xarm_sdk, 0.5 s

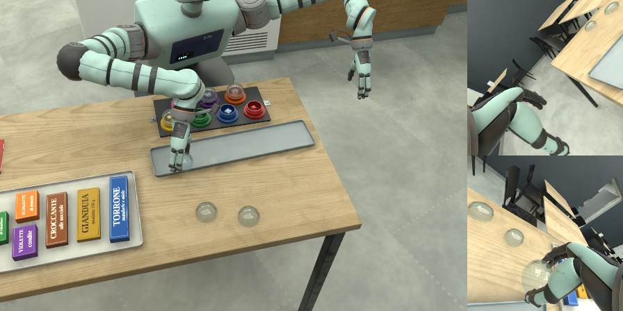R 598 -246 891, 1 0 -100, 71 -71 1, 53, tips 13 5 105, 18 71 105, 4 71 105. L 597 338 930, 0 0 -100, -97 26 0, 72, tips 13 3 104, 17 -81 106, 4 -81 106. Base. Camera 1335 -523 1822, -56 33 -76, 48 88 3
right.set_servo_cartesian([598.4, -245.9, 891.5, 179.3, -0.4, 45.0])
right.set_gripper_position(556)
right.move_thumb(13.0, 5.4, 104.6)
right.move_index(18.1, 70.6, 105.1)
right.move_middle(3.6, 70.9, 104.9)
left.set_servo_cartesian([597.4, 338.3, 930.2, -180.0, -0.1, -105.0])
left.set_gripper_position(762)
left.move_thumb(13.1, 3.5, 104.3)
left.move_index(17.4, -81.3, 105.5)
left.move_middle(3.7, -81.3, 105.7)
base.move(0.0, 0.0, 0.0)

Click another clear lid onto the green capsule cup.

right.set_servo_cartesian([496.3, -169.5, 890.4, 179.9, 0.0, 44.9])
right.set_gripper_position(404)
right.move_thumb(12.9, 17.2, 104.2)
right.move_index(17.6, 62.7, 105.0)
right.move_middle(3.5, 67.4, 104.7)
left.set_servo_cartesian([597.3, 338.5, 930.3, -180.0, 0.0, -105.0])
left.move_thumb(13.2, 3.4, 104.3)
left.move_index(17.4, -81.6, 105.5)
left.move_middle(3.7, -81.5, 105.7)
